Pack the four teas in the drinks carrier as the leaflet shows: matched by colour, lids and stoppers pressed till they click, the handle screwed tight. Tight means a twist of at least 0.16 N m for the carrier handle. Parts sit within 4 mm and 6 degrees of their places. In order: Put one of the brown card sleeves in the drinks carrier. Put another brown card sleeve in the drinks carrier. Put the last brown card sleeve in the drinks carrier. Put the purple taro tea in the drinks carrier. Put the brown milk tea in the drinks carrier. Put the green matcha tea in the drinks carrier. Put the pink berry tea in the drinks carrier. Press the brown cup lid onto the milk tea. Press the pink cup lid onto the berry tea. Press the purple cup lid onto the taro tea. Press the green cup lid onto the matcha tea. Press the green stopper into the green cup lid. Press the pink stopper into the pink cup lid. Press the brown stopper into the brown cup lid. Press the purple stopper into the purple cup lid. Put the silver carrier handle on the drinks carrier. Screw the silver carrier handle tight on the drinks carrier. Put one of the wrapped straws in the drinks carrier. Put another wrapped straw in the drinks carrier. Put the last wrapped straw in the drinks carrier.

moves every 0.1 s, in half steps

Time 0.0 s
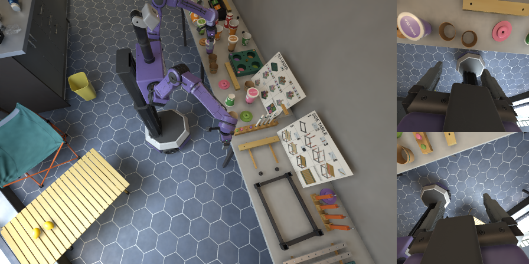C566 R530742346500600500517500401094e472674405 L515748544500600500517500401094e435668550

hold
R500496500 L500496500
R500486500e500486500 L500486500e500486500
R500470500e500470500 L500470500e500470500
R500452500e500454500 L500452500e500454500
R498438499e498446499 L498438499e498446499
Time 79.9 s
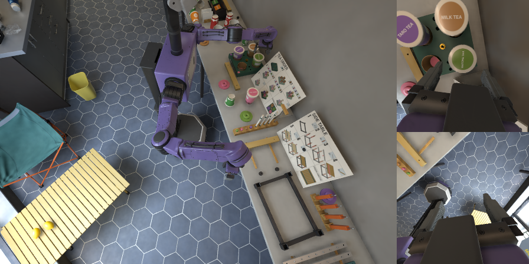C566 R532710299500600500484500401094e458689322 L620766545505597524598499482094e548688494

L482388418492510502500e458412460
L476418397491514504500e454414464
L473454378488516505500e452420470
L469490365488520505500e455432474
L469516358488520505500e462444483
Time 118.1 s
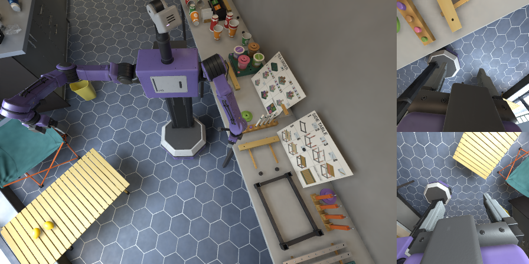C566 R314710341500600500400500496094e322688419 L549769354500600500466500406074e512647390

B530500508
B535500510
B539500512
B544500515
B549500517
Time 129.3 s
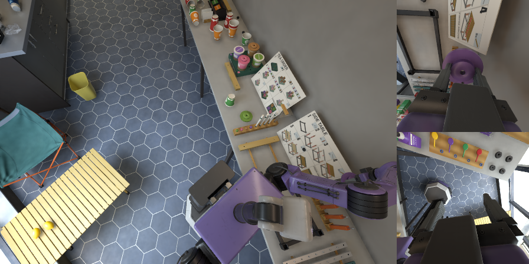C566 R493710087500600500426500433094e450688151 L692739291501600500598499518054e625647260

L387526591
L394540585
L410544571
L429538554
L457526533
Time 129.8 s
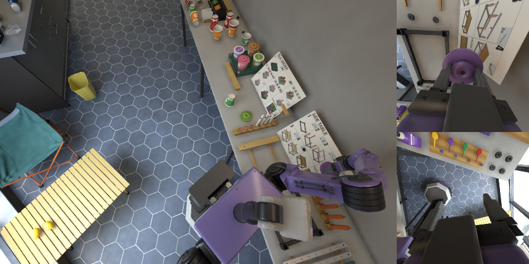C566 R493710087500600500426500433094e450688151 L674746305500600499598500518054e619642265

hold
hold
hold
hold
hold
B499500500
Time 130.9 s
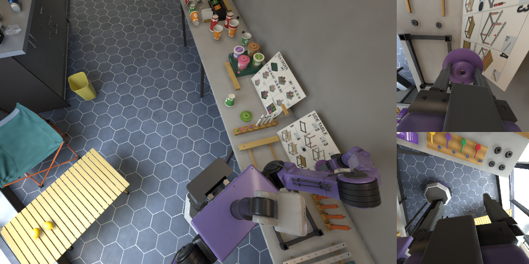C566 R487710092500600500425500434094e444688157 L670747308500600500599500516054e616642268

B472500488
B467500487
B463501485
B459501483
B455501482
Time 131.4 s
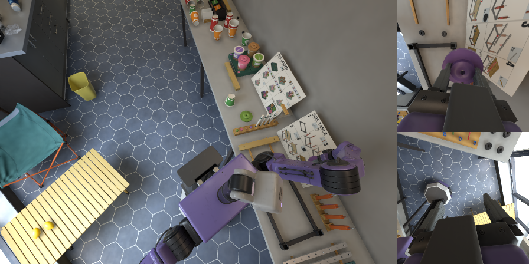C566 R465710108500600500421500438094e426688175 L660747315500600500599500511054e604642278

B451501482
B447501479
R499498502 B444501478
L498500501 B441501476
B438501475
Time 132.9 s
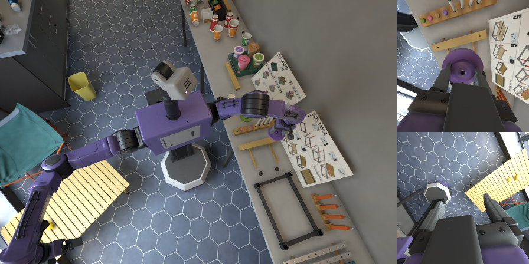C566 R368710218500600500407500463094e347689298 L612747361500600500598500482054e547642344

B425502470
B426502471
B428502471
B429502472
B430502472
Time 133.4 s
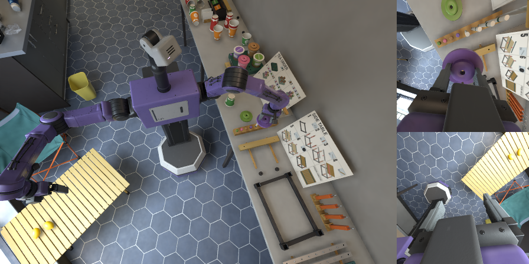C566 R336710273500600500403500475094e327689349 L597747384500600500596500470054e531642372

B432502473
B435502474
B437502476
B440502477
B443502479
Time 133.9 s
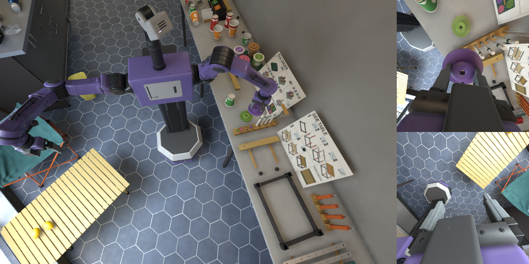C566 R316710319500600500401500485094e315689396 L586747404500600500592500461054e519642399

B447501480
B450501482
R503500497 L503500500 B454501482
B458501483
B462501485
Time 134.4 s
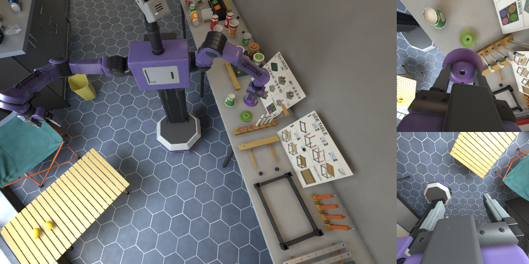C566 R304710355500600500400500492094e308689432 L580747420500600500589500454054e513642420

B466501487
B470501489
L500502497 B475501491
B480501493
B485500495
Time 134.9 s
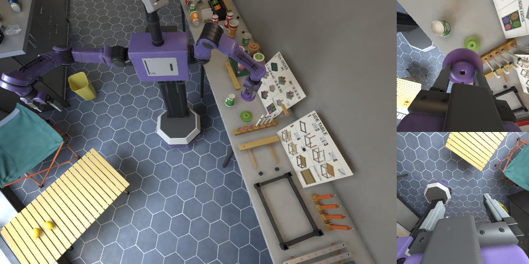C566 R298710377500600500400500496094e306689453 L577747429500600500587500451054e510642432

B489500497
B494500497
hold
hold
hold
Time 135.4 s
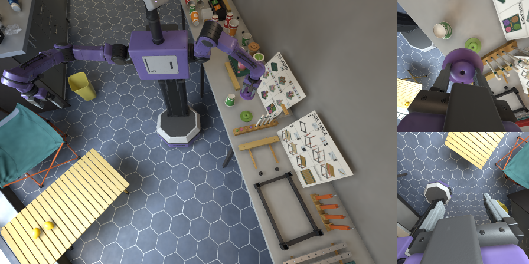C566 R298710380500600500400500497094e306689456 L576747432500600500587500450054e509642434

hold
hold
hold
R500500500
hold
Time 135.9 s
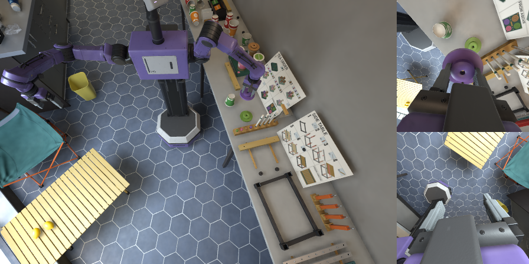C566 R297710380500600500400500497094e306688457 L576747431500600500587500450054e509642434

hold
hold
hold
hold
B501500503
B504500510
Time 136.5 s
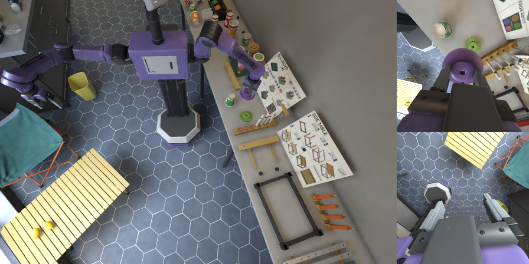C566 R298710380500600500400500497094e306688456 L576747431500600500587500450054e509642434

B508500518
B512500525
R503500494 L503502497 B515500532
R504500496 B518501539
R503500497 L501500501 B521501545
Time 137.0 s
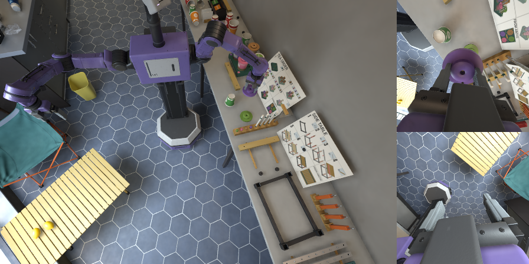C566 R311710358500600500401500486094e311688435 L582747440500600500592500460054e515642435

B524501550
R503500497 B526501556
B528502562
L503502500 B531502567
B533502571
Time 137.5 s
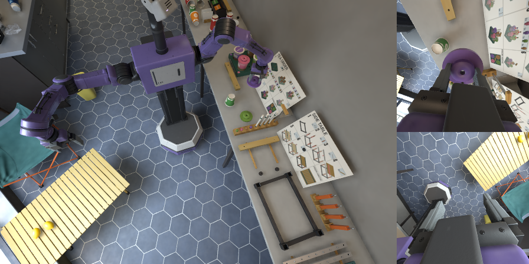C566 R345710319500600500407500464094e328688394 L591747459500600500598500481054e527642440

B534502575
B535503579
R503498501 L501500502 B537503581
B537503581
B537503582
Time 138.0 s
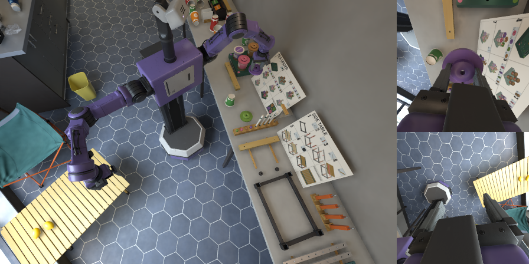C566 R403710280500600500421500438094e364688346 L596747487500600500599500511054e541642449

B538503583
B538503582
B537503581
B536503579
B534503576
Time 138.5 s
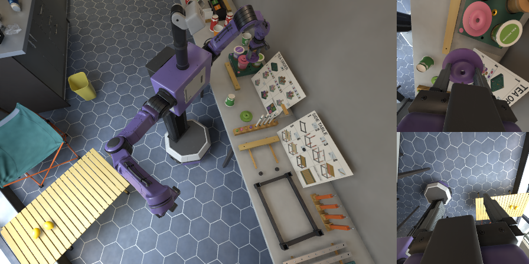C566 R473710259500600500444500417094e415688311 L593747516500600500591500541054e551642463

B533503573
B531503569
B529502563
B527502558
B525502553
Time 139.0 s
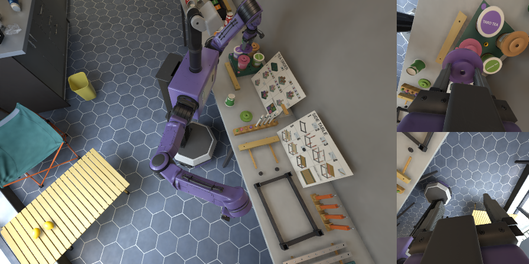C566 R528710259500600500465500406094e464688294 L584747536500600500579500561054e557642477

R496500501 B522502548
L500500500 B519502541
B516501534
B512501527
B509501520
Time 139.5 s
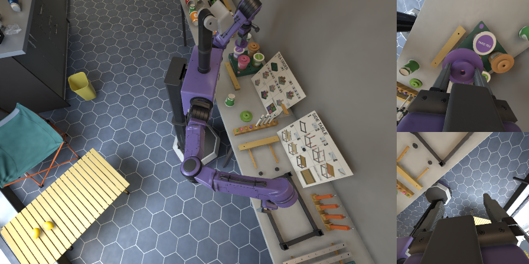C566 R567710266500600500482500402094e493688291 L576747550500600500567500574054e558642485

B506501514
R494498499 L499498497 B502501507
hold
hold
hold
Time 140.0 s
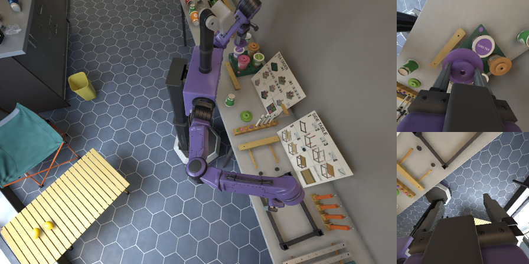C566 R571710268500600500484500401094e497689290 L574747551500600500566500575054e558642486

L502502501
hold
hold
R500500500
hold
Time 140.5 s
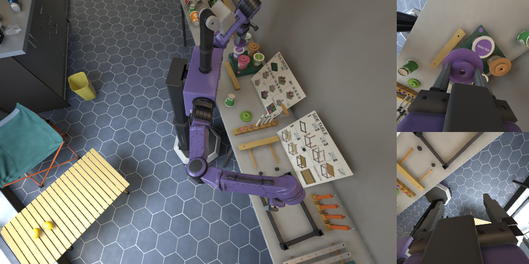C566 R571710268500600500484500401094e498689290 L574747551500600500565500576054e558642486

hold
hold
hold
L504512509 B500500500
L507526520
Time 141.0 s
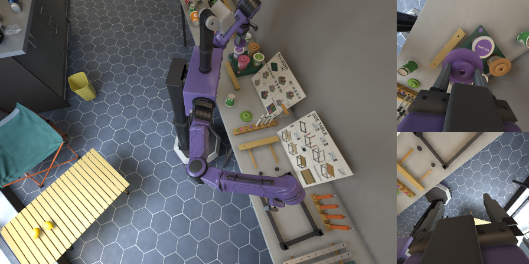C566 R571710268500600500484500401094e498688290 L574748552500600500565500576054e558642486

L513546538
L518566552
L523580564
L525590570
L525592570
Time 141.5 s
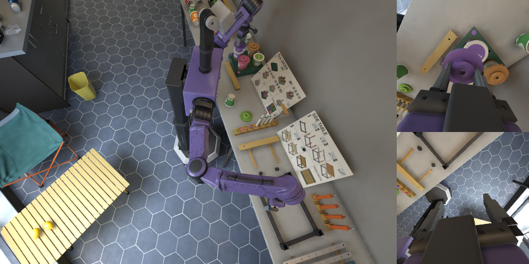C566 R571710268500600500484500401094e498688290 L578762562499600499566501576054e565649500

L522588566
L517576551
L511560537
L507538520
hold
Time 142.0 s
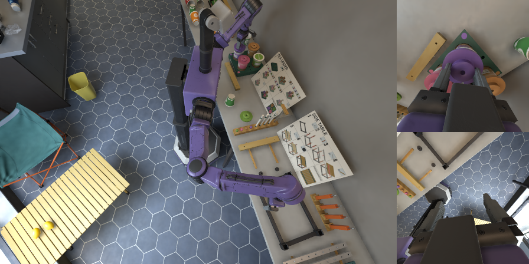C566 R571710268500600500484500401094e498688290 L581775571500600500566500576054e569660513

hold
hold
hold
hold
L502512501
L502522501
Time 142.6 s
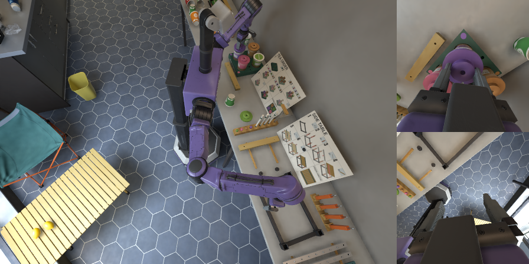C566 R571710268500600500484500401094e498688290 L581776571500600500566500576054e569660514

L500528500
L500528500
L500528500
L500526500
L500526500
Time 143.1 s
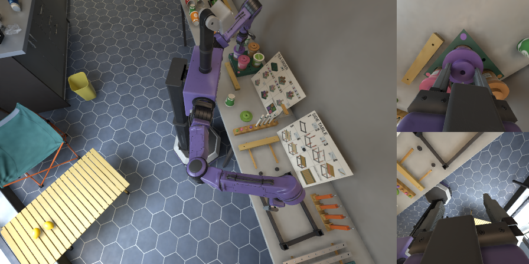C566 R571710268500600500484500401094e498688290 L581781571500600500565500576054e570663517

L500522500
L500524500
L500522500
L500514500
L500506500
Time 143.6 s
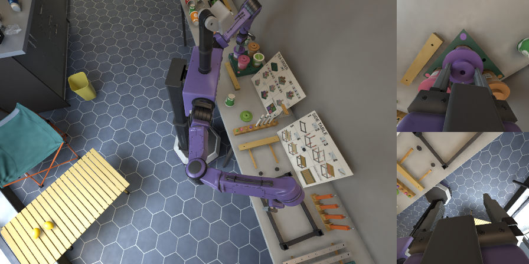C566 R571711267500600500484500401094e498689290 L581782571500600500566500575054e570664517

L500500500
L500494500
L500492500
hold
L500492500
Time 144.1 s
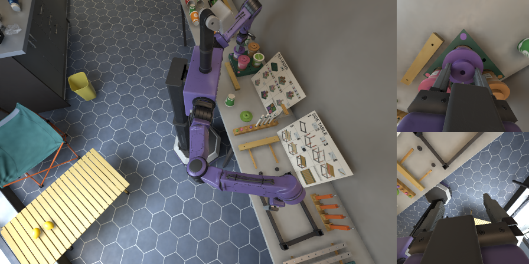C566 R572710268500600500484500401094e498688290 L581782571500600500565500576054e570663517

hold
hold
hold
L500500500
L500504500500500500520
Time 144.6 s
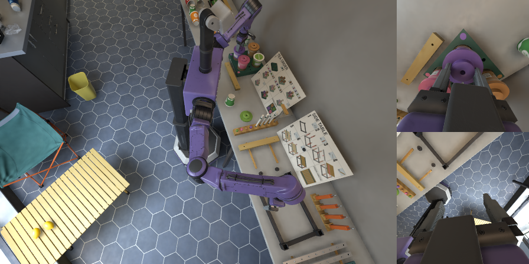C566 R571710268500600500484500401094e498688290 L581781571500600500566500576056e570663517

L498504499
hold
hold
hold
hold
hold
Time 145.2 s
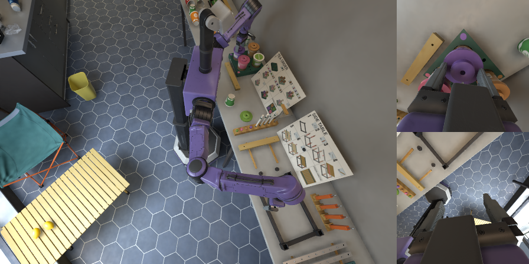C566 R571710268500600500484500401094e498688290 L581782571500600500565500576074e570664517

L500500500
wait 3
Le477488519
Le457480535
Le444476546
Le441480547
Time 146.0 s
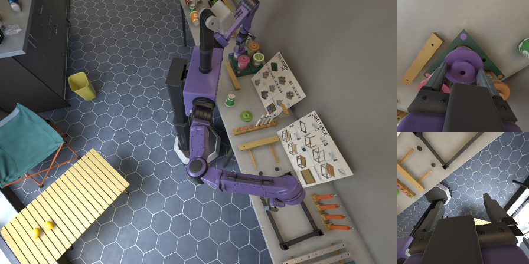C566 R571710268500600500484500401094e498688290 L581782571500600500565500576074e565661521

Le441484547
Le440488544
Le440492544
L500492500e445492535
L501474498e457482514
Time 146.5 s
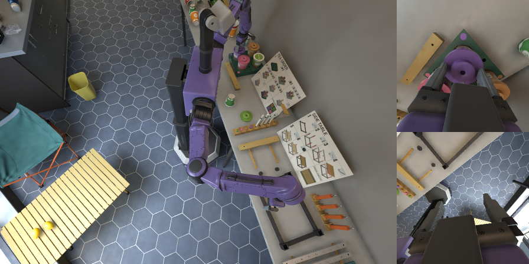C566 R571710268500600500484500401094e498688290 L581782571500600500565500576074e553659530

L505454491500504500500e475470488
L513442473500512500500
L523444448500522500500
L534462420500534500500
L542482399500542500500
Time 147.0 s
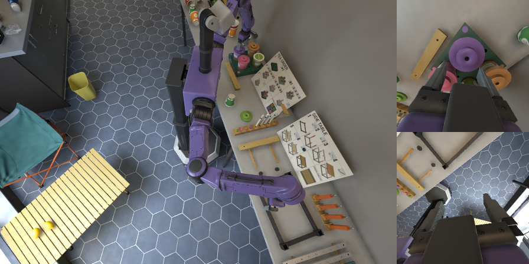C566 R571710268500600500484500401094e498688290 L584772565500600500573500569074e550652525

L544496387500548500500
L543502382500550500500
L539504380499552502500
L538504379500552500500
L533510378500550500500
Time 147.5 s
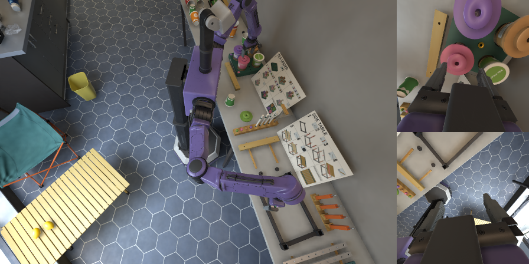C566 R571710268500600500484500401094e498688290 L593772542500600500591500541074e554647515

L530516379500550500500
L528524380497550501500e528502463
L523530380497552501500e532508465
L522534379498552499500e535510463
L517534378498552499500
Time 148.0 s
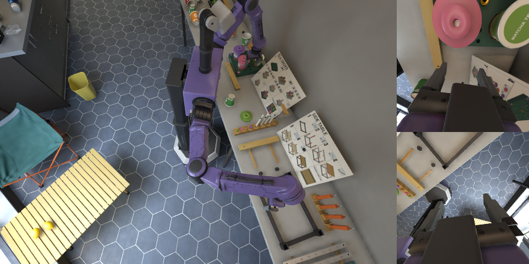C566 R571710268500600500484500401094e498689290 L598777518500600500600500507074e560648506

L514534376498550499500
L509534376498550499500
L506536377500550500500
L504536377500552500500
L501536378498552499500
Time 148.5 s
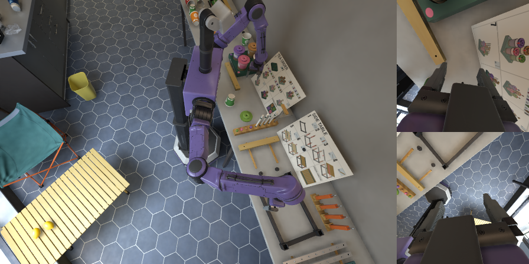C566 R571710268500600500484500401094e498688290 L601784494500600501596500472074e569651493

L497536376497550501500
L493536376497550501500
L490536377498550499500
L486536376498552499500
L484534375498552499500
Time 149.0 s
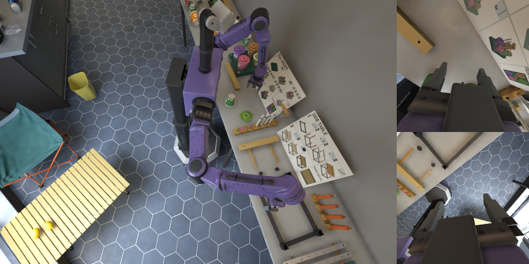C566 R571710268500600500484500401094e498688290 L600791469500600500580500441074e574656477

L480534375500552500500
L477534376500550500500
L472536376499550502500e500536419
L471536375497550501500e497538425
L467536377497550501500e493540424
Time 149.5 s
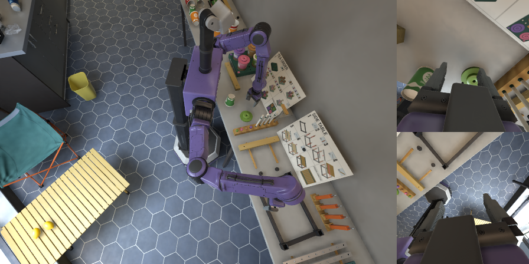C566 R571710268500600500484500401094e498688290 L595798444500600501555501416074e575663460

L466534383498548499500e487538426
L469528401498540499500
L474522425498530499500
L484514456
hold
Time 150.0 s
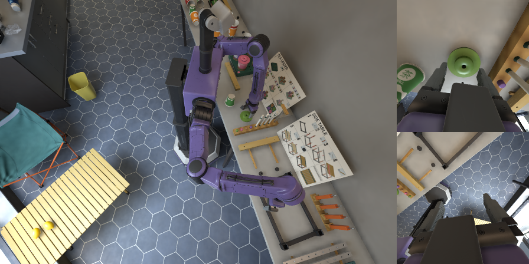C566 R571710268500600500484500401094e498688290 L590803426500600500532500405074e572669448

L497502494500504500500
hold
hold
hold
L502500501e508504509
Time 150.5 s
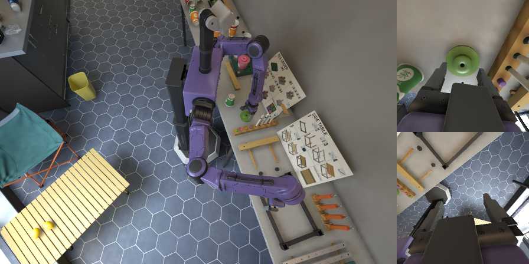C566 R571710268500600500484500401094e498688290 L589804425500600500530500405074e572669447

Le518504524
Le528508539
Le534510549
Le540516562
L500500500e544522572
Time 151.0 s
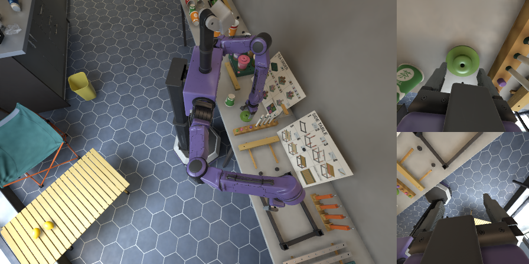C566 R571710268500600500484500401094e498689290 L589804425500600500530500405074e577671454

Le549534584
Le551544596
Le550556610
Le546574617
Le539592617
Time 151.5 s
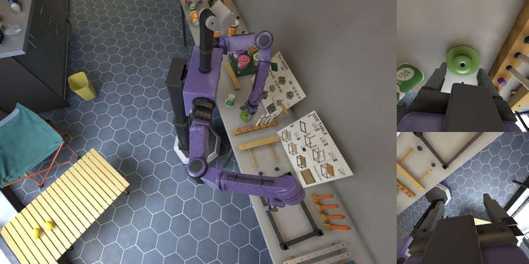C566 R571710268500600500484500401094e498689290 L589804425499600500530500405074e587680473

Le529602618
Le517612611
Le506620602
L503500502e493628593
Le481632586
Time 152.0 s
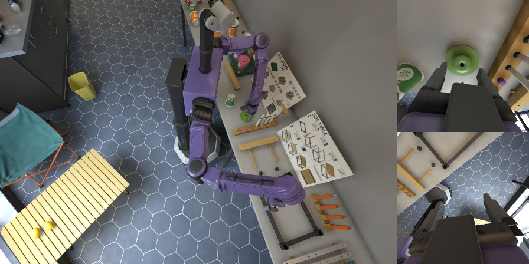C566 R571710268500600500484500401094e498689290 L589804425499600500530500405074e591702495

L504500505e476612565
Le481572540
hold
hold
hold
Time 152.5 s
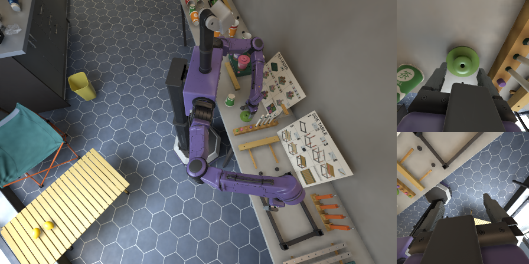C566 R571710268500600500484500401094e498689290 L590804425500600500530500405074e588716503

L500500500
hold
L500502500
L497510501
L496520500
L496532500
L497538501
